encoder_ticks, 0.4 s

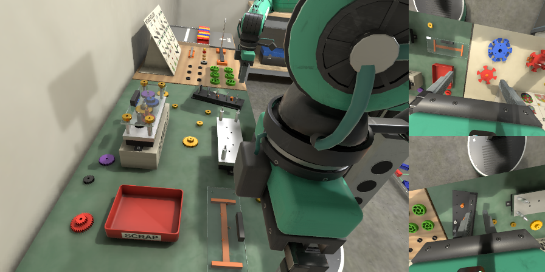R joints 65 68 -87 142 69 -85 74, 342 -263 154, -1 1 -100, 0 100 1, 28. L joints 6 98 -3 113 99 -89 23, 435 521 320, 0 0 -100, 0 100 0, 110. Torso joints 710. Base. Camera 519 657 552, -5 -79 -62, -99 -2 10
2791,2822,1063,3660,2836,1081,2892,28,2120,3168,2011,3339,3175,1030,2307,110,710,0,0,2048

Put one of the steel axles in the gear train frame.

2746,2849,1008,3629,2755,1150,2859,28,2120,3169,2011,3339,3175,1030,2307,110,710,0,0,2048
